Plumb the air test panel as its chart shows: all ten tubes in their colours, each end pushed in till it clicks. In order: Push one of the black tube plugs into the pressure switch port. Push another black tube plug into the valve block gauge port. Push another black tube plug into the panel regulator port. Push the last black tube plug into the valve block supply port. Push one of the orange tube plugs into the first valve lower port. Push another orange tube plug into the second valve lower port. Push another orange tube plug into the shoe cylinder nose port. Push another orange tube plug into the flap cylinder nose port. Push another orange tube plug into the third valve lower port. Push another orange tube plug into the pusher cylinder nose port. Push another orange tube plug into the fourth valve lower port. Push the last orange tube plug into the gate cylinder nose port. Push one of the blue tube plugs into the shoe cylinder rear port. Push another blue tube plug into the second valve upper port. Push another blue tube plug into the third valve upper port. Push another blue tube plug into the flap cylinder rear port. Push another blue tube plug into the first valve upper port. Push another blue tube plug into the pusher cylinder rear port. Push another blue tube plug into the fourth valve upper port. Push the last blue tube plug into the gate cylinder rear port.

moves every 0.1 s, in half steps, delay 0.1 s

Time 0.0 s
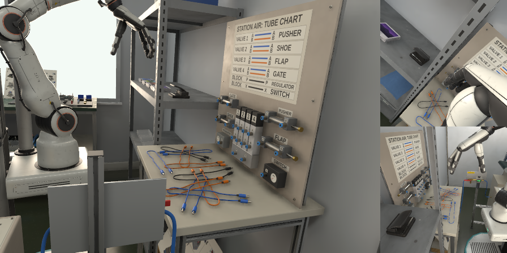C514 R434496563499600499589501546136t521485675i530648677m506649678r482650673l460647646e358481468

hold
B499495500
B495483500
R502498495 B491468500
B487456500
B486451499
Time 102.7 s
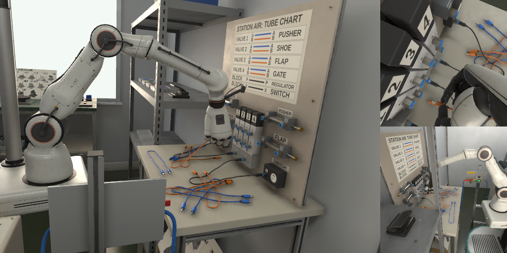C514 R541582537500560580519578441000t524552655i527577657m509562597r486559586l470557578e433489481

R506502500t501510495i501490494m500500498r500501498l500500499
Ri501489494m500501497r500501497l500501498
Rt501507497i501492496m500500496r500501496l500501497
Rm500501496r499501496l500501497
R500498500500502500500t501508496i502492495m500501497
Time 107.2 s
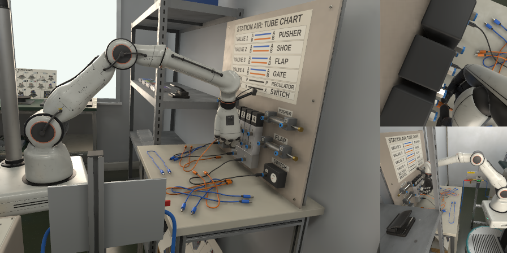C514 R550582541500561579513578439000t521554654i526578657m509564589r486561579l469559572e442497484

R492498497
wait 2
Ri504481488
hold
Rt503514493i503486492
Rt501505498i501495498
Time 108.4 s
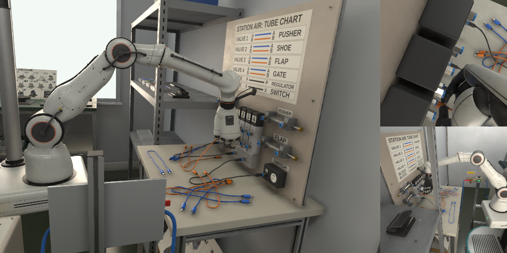C514 R550582541500561579514578439000t523551655i526580658m509564589r486561579l469559572e442497484

R495494493t501492500i499510499m500499507
R491488486t501495500i499507499m500498510r500497508l501497507
R483478477499496496500m500499510r500498505l501499504
R474470471497492493500t501500500m500500508r500498509l501498507
R467462476494482485500m500500503r500499507l501499506
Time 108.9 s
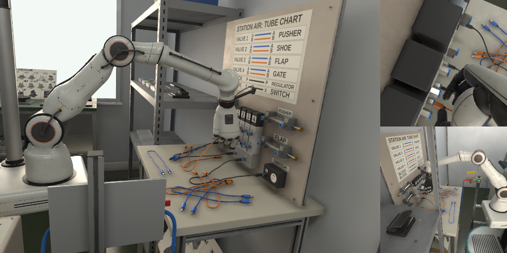C514 R547579537499562579516578439010t523544655i525590656m509561601r486558586l469557578e437492481

R465460488489472476500m500500503r500499506l501499505
R469466508487466473500
R471472524487460471500
R469484536485458472500
R465492543486458473500
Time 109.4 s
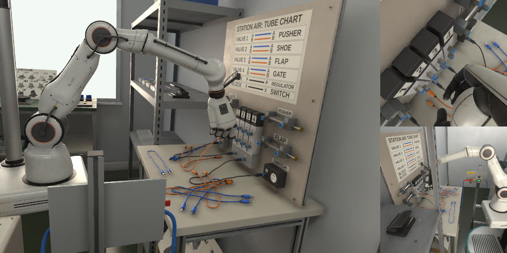C514 R539571538492570571552564443010t524544655i525590656m509561605r486557593l470556584e424484481

R455504551486458475500
R447516557488456479500t500497500i500503500
R442530561488454481500t500495500i500504500
R442542561488454481500
R447548557490456480500
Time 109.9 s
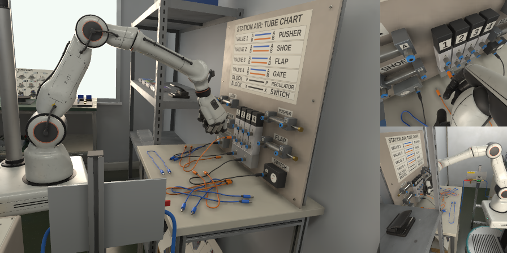C514 R525577553480581555584543467015t524540655i525593657m509561605r486557593l470556584e416481484

R453550552490456478500
R459548550489456476500
R459544550491458476500
R455540551491458476500
R452538553489456476500
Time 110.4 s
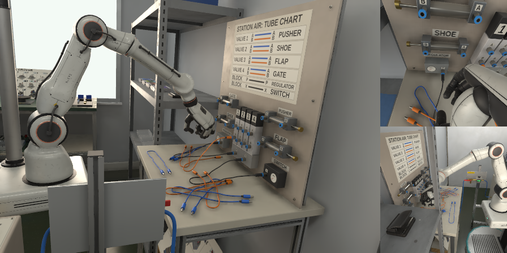C514 R512591566479591536598521504017t524539655i525594657m509561605r486557593l470556584e414481488

R450542555489456476500
R452548555490458478500
R466550541494468483500
R485546527498478488500
R497538514500488494500
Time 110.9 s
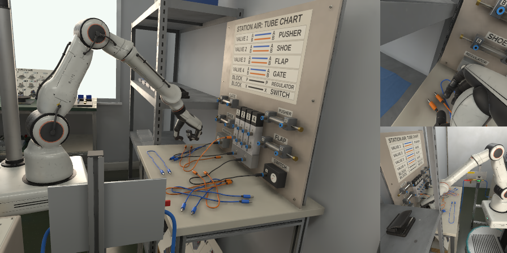C514 R502604579488597520592504539017t524539655i525594657m509561605r486557593l470556584e415483494

R505524507
R503512503
hold
hold
hold
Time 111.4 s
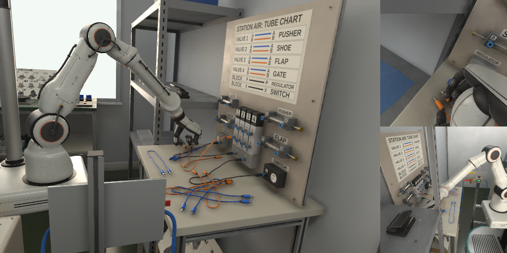C514 R502609581489597519591502542017t524539655i525594657m509561605r486557593l470556584e417485496

Rt500505500i500497500
R500500500i500498499
R500504504t501509498i501494498m500500497r500501498l501500498
R500504506499500498500t500499500i500499500m500500501r500500501l500500501
R500504506t500502498i500495498m500500499r500500499l500500499
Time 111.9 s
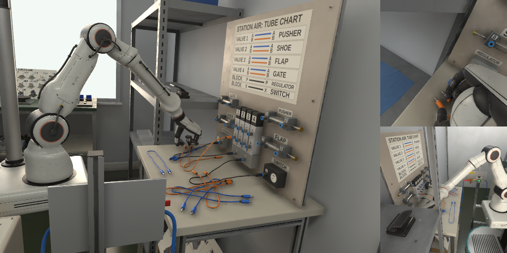C514 R502610582489598519591502542008t525546654i525589655m509561604r486557593l470556583e418485497

R499504503t500497501i500500501m500500502r500500501l500500501
R497506499t500501500i500498500m500501500
R495502498t501506498i501493498m500501497r500501497l501501497
R490500497t500500501i500500501m500500501r500500501l501500501
R490498497
